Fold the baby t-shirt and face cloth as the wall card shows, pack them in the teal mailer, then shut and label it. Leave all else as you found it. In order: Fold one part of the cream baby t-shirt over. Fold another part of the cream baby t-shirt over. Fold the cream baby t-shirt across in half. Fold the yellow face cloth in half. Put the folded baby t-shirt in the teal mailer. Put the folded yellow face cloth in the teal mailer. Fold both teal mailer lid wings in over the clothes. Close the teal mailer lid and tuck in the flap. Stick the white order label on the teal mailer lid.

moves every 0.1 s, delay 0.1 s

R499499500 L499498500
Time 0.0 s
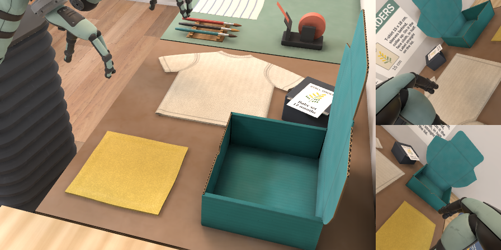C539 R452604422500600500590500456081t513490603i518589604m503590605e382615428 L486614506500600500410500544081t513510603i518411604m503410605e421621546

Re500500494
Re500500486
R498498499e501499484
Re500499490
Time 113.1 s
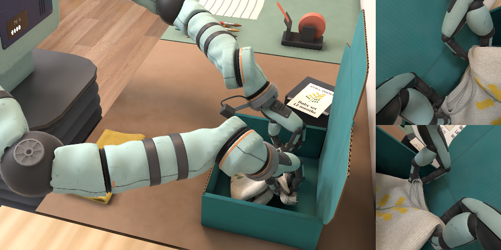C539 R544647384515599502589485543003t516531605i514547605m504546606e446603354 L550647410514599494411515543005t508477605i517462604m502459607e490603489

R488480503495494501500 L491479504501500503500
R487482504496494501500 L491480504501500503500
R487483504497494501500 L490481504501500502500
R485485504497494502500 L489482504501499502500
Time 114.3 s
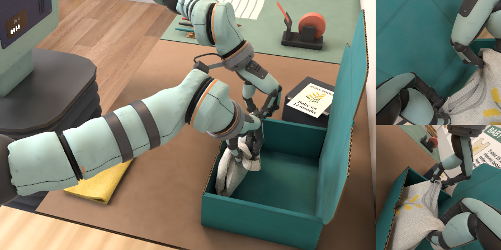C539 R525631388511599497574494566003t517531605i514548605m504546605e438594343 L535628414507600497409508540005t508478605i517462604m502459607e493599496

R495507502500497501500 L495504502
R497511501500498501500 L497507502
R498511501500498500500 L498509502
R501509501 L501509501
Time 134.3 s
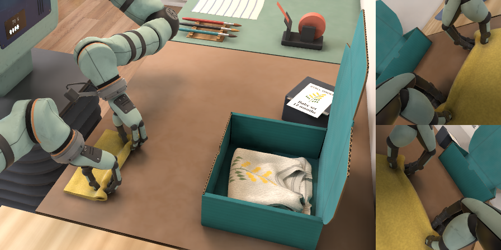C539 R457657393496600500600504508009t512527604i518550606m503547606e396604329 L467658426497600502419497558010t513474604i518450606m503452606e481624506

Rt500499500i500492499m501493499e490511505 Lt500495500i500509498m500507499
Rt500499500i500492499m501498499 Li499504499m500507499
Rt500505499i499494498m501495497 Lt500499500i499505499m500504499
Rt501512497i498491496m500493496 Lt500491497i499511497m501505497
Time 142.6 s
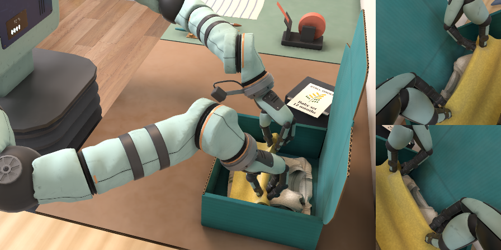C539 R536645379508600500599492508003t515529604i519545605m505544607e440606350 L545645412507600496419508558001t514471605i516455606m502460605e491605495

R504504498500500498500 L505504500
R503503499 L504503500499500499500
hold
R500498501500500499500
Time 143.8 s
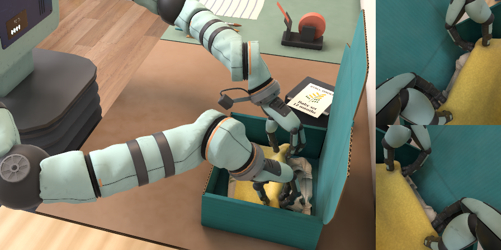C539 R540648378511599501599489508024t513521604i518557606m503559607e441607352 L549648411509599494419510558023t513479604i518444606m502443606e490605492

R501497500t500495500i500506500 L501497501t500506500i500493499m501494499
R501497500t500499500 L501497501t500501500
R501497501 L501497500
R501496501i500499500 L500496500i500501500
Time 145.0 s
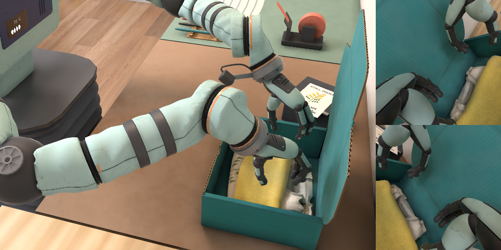C539 R539633378512599501599488508040t513513604i518566605m504566605e442602350 L548633411510599493419512558040t513487604i518434605m503434605e492600494

R487474504 L487474505499500499500
R489480503500500499500 L490480504499500499500
R494489503 L494489502
hold
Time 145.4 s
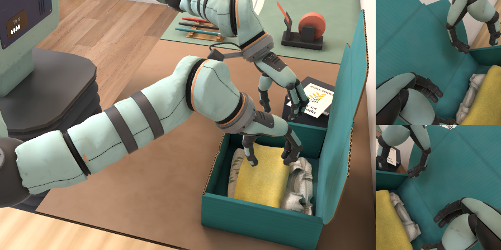C539 R534623379515599501599485508040t513513604i518566605m504566605e440598345 L544623412512599492420514558040t513487604i518434605m503434605e494598498

R500498501
hold
hold
hold
R498498501 L499498502
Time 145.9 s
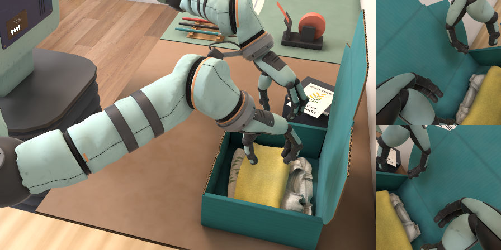C539 R535623379514599501599486508040t513513604i518566605m504566605e440598345 L544623412511599492420514558040t513487604i518434605m503434605e494598498

L499498502
R499498501
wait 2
R498495496503501499500 L501495506497498501500
R496491491506503499500 L502491511494497502500
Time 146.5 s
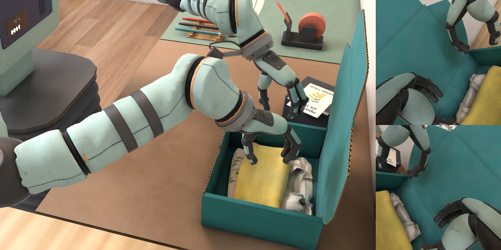C539 R534623379514599501599486508040t513513604i518566605m504566605e440598345 L544623412511599492420514558040t513487604i518434605m503434605e494598498

R495490488507503498500 L502490513493497502500
R495488487508504498500 L504489516492496503500
R495487485510504498500 L505487517491496504500
R495487483511504498500 L505487518490496504500
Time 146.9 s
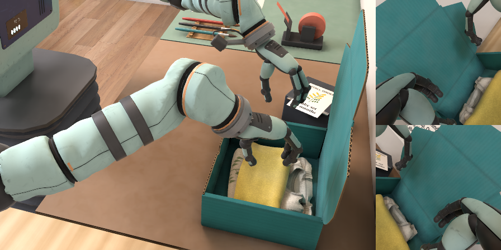C539 R533619374517598511599483501040t513513604i518566605m504566605e436597342 L545619417509598482416517552040t513487604i518434605m503434605e495600504

R494487482511505497500 L505487519489495504500
R494486482511505497500 L505487520489495504500
R494486482511505498500 L505486520489495504500e500502520
R494487482512505498500 L505487519489495504500
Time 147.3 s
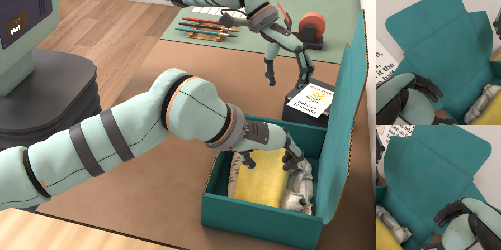C539 R531614367521594526598480491040t513513604i518566605m504566605e430597338 L548614425505594467412519543040t513487604i518434605m503434605e494602513

R495488482512506497500 L505488519488495505500
R495488483512505497500 L505488518488495505500
R495490485511505497500 L505490516489495504500
R496492486511505498500 L505492515490495504500
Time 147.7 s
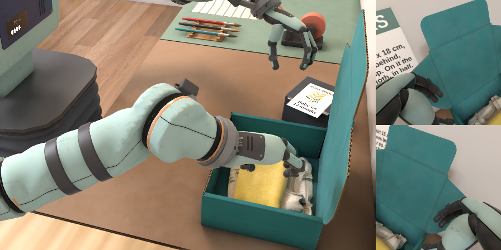C539 R530608359527587541596480480040t513513604i518566605m504566605e425597335 L550609432502587451407520532040t513487604i518434605m503434605e493604522

R497492487511505498500 L505493514490495504500
R498493487510505497500 L506493513490495504500
R499494487510505498500 L507494513490496504500
R500493487511504498500 L508494512489496504500
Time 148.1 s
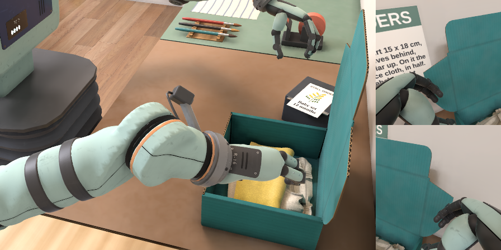C539 R529606353533578553593481469040t513513604i518566605m504566605e421598333 L553605438501578438404519522040t513487604i518434605m503434605e491606527

R502494487511504497500 L509494511489495504500
R503495486511505497500 L510495511489495504500
R504495487511505498500 L511495510490495503500
R505494488511505498500 L512495509490495503500
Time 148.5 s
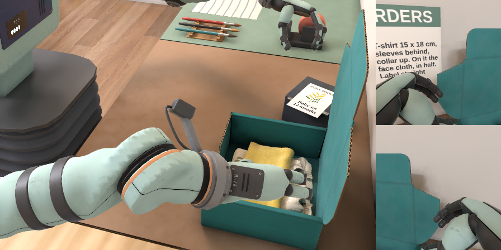C539 R530603347539568562591484461040t513513604i518566605m504566605e421600334 L556604442501569427402516513040t513487604i518434605m503434605e489609529

R506495488510505497500 L512496508490495504500
R507496489509505497500 L511496507490495504500
R507497491509505498500 L511496505491496503500
R507497492509504498500 L511496504491496503500
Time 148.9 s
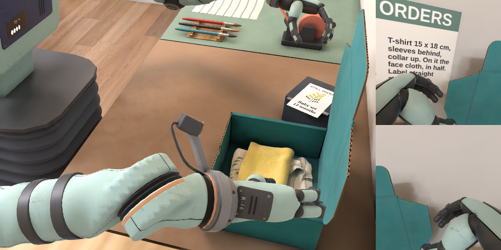C539 R534601341546555570587488451040t513513604i518566605m504566605e423601335 L563602445504555417401511503040t513487604i518434605m503434605e488611529

R508497493508504498500 L511498502492496503500
R509498496507504498500 L510499500493497502500
R509498497506503498500 L510498499493497502500
R510498498506503499500 L510499497494497502500
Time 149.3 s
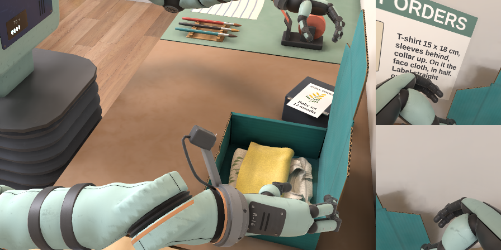C539 R538601338552544573583493445040t513513604i518566605m504566605e426602337 L568601446506545411400507497040t513487604i518434605m503434605e488612527

R512499499506503499500 L510499495494497502500
R513499500506503498500 L511499495494497502500
R512499500505503499500 L511499495495497502500
R511498501504502499500 L510498495496497501500
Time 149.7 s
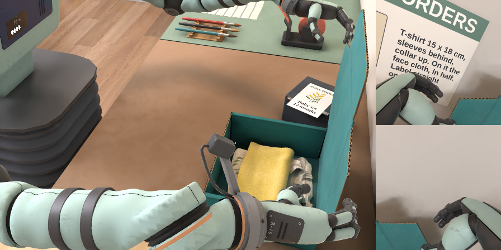C539 R544601337555536575581497442040t513513604i518566605m504566605e432602341 L573601444508536407400503492040t513487604i518434605m503434605e489612522

R509498501503502499500 L508498495497498501500
R507498501503502499500 L505499497497499501500
L502498499498499500500
hold
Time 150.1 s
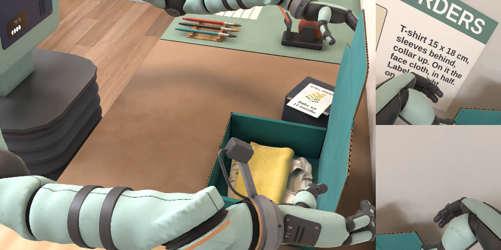C539 R549601337558531575579500439040t513513604i518566605m504566605e436601344 L578601441510531406401500489040t513487604i518434605m503434605e490611518

hold
hold
R500498504t500503500i500497500m500497500 L498499498t500497500i500502500m500503500
R501498508500499500500t500505500i500495500m500495500 L497499494t500495500i500505500m500505500
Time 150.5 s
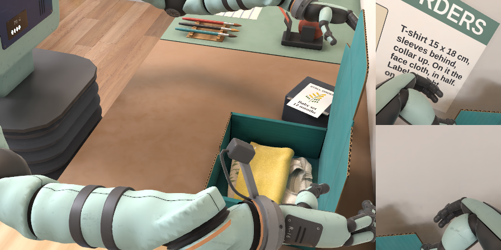C539 R549601337558531575579500439040t513513604i518566605m504566605e436601344 L578601441511531406401500489040t513487604i518434605m503434605e490611518

R502498510m500495500 L496498492500501500500
R502498511500499500500t500504500i500495500m500495500 L496498491t500496500i500504500m500505500
R502498512t500504500i500495500m500495500 L496499490500501500500t500496500i500504500m500505500
R502498513500499500500 L495499489500501500500t500496500i500504500
